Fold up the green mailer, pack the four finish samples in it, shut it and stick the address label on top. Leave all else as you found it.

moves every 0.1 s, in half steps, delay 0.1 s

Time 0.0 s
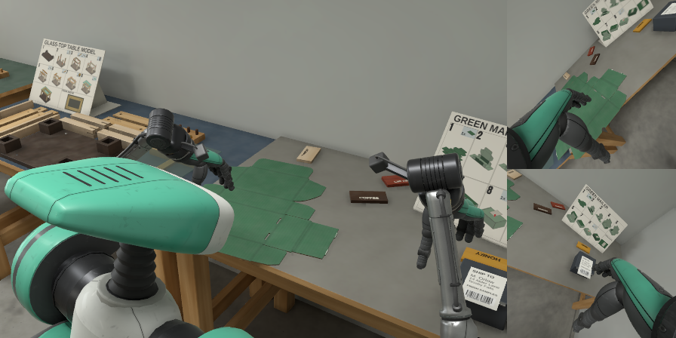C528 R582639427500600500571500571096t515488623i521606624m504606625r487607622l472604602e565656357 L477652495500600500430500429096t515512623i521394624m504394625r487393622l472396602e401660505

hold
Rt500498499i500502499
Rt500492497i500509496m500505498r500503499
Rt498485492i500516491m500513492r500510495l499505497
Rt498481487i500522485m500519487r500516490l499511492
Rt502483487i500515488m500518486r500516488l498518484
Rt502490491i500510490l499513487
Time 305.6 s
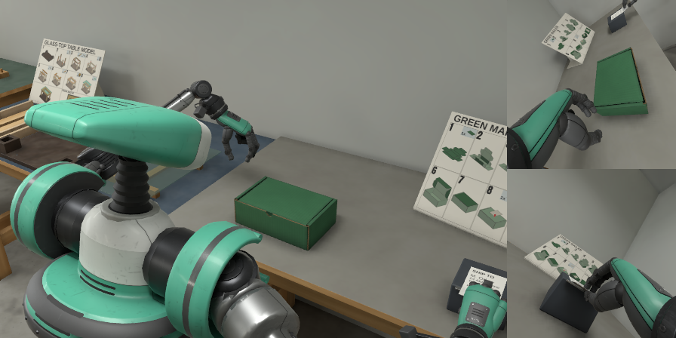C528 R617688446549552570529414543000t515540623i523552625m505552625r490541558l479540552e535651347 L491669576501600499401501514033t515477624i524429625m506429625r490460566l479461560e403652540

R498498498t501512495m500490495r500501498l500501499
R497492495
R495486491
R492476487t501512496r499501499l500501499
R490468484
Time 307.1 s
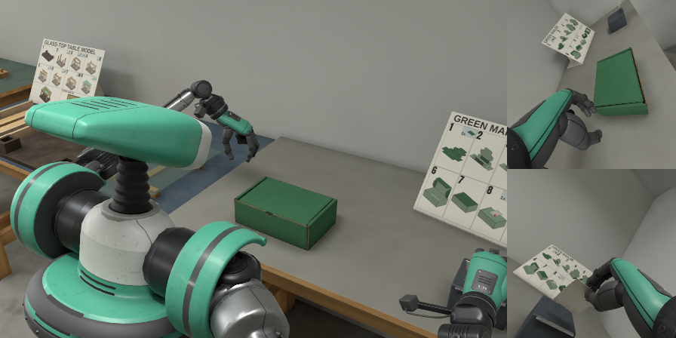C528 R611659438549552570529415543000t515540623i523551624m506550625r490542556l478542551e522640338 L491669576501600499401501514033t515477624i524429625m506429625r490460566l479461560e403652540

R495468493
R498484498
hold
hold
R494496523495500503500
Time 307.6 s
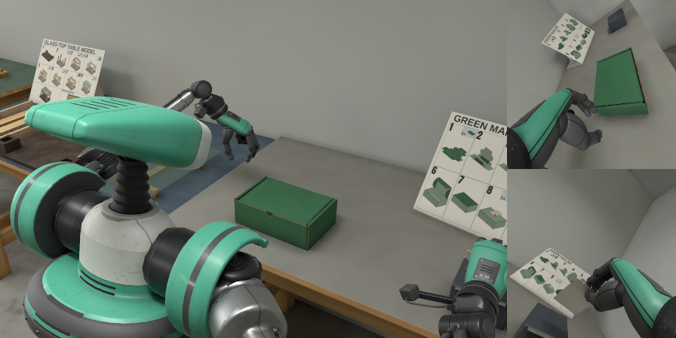C528 R611655438548552570529415543000t515540623i522551624m505549625r490543556l478542551e521637338 L491669576501600499401501514033t515477624i524429625m506429625r490460566l479461560e403652540

R487492551491500507500
R478486583484500511500
R472484607479500515500
R464484618479498515500t500513495
R460482615482498511500
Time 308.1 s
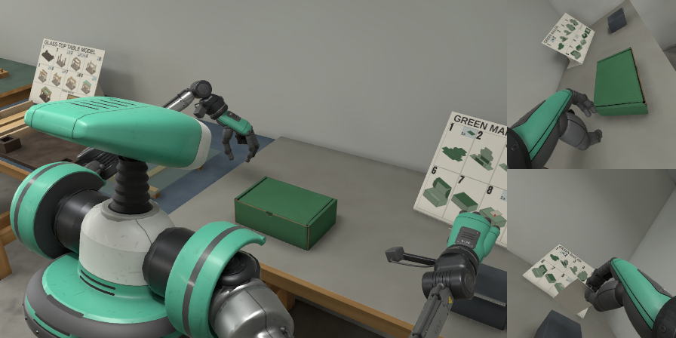C528 R605653459542566562537425555000t514540623i522551624m505549625r490543556l478542551e533645344 L491669576501600499401501514033t515477624i524429625m506429625r490460566l479461560e403652540

R451484609485500508500
R442488604489502506500
R431492598
R425496595500500500500
R420500592502500498500
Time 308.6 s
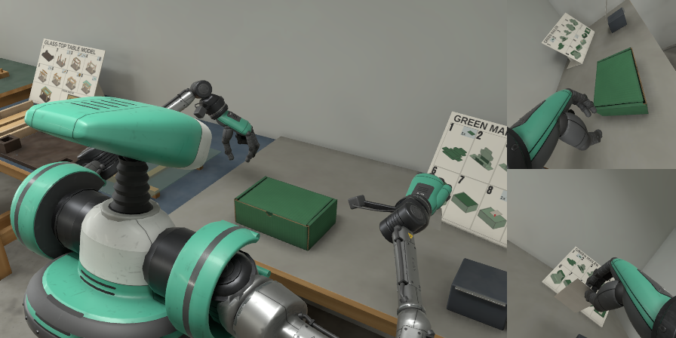C528 R590650486539573556541432560000t514540623i522551624m505549625r490543556l478542551e550644360 L491669576501600499401501514033t515477624i524429625m506429625r490460566l479461560e403652540

R414500587505500497500
R411504584507500495500
R411504582509500493500
R412508578511500494500
R410508576513500492500e530476611
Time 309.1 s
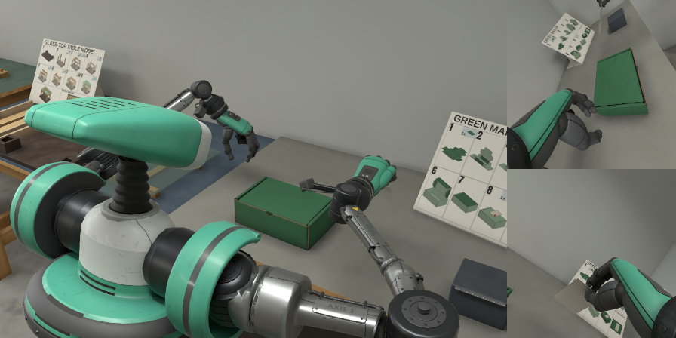C528 R568651508542568561538426556000t514540623i522551624m505549625r490543556l478542551e561638382 L491669576500600499401501514033t515477624i524429625m506429625r490460566l479461560e403652540

R408512574516500489500e522482619
R407514570518502487500e515492626
R406520565518502487500e504504633
R408520564521502485500e494512633
R411518560521502485500e480518630
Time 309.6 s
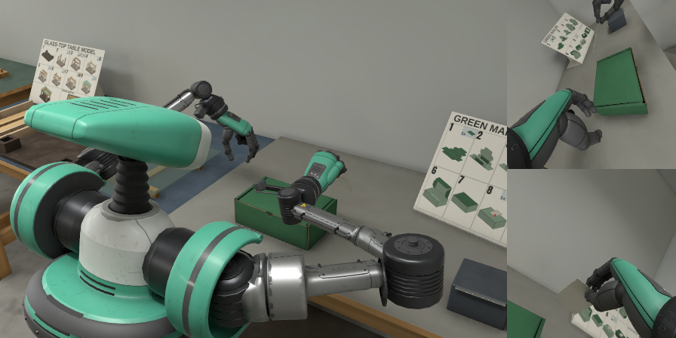C528 R545655526549552570530414542000t514540623i522551624m505549625r490543556l478542551e565636414 L491669576501600499401501514033t515477624i524429625m506429625r490460566l479461560e403652540

R414522554518502489500e471524621
R421522549513502492500e464524607
R430526545509500493500t499513495m500493496e463524589
R436526540e461522575
R446530533e465522561
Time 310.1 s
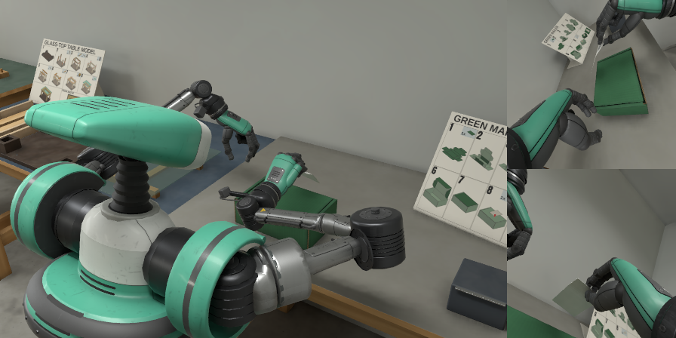C528 R525661540553540574524408533000t514540623i522551624m505549625r490543556l478542551e556642441 L491669576501600499401501514033t515477624i524429625m506429625r490460566l479461560e403652540

R461522524e473516542
R475514514
hold
R496502499
hold
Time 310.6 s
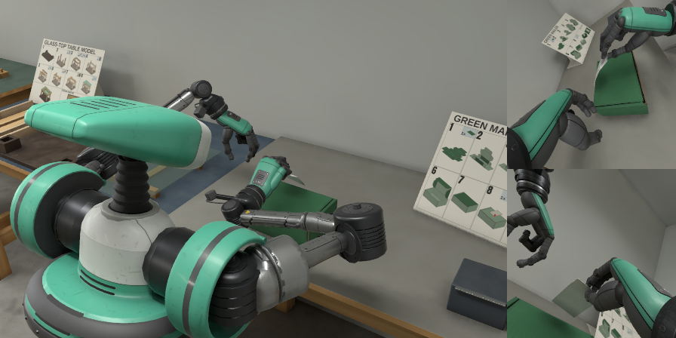C528 R519664543553540574524408533000t514540623i522551624m505549625r490543556l478542551e552645447 L491669576501600499401501514033t515477624i524429625m506429625r490460566l479461560e403652540

hold
R500506500
R502514500
R502526498
R500534498
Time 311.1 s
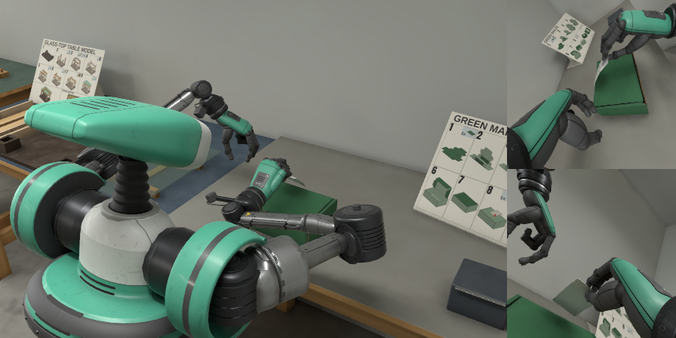C528 R520667543553540574523408533000t514540623i522551624m505549625r490543556l478542551e552646447 L491669576501600499401501514033t515477624i524429625m506429625r490460566l479461560e403652540

R499536496
R497534493e495512505 L502500498
R496530489 L518502489
R494526487 L540506478e520498499
R492524487 L571512465502500500500e541496497
